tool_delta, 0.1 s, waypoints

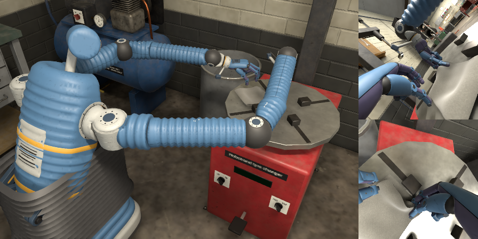R 424 879 1279, -57 82 -10, 78 58 24, 0, tips 13 33 144, 25 45 144, 6 47 143, -9 36 58. L 359 850 1386, 59 81 0, -80 58 16, 38, tips 15 -15 144, 24 -68 142, 6 -68 142, -9 -31 70. Camera 1584, -1 62 78, 100 1 0

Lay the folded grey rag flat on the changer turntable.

R500499500t505544491i492480488m498478486r500499500 L493493485502500500499t500500500i500500500m500500500r500499499
